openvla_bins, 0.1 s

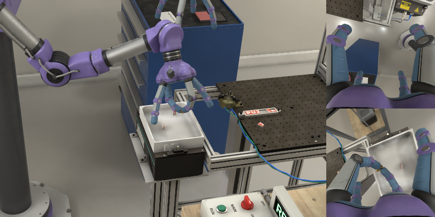R 68 13 1814, 19 97 12, -58 2 82, 5, tips 0 -12 162, 122 0 174, 0 13 162, -122 0 174. L 85 -336 2017, -5 83 55, -31 51 -80, 195, tips 0 110 179, 110 0 179, 0 -110 179, -110 0 179. Camera 1105, 5 -83 -55

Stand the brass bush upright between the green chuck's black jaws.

130 127 129 121 123 123 0 128 128 128 128 128 128 128 128 128 128 128 128 128 128 128 128 128 128 255 128 128 128 128 128 128 128 128 128 128 128 128
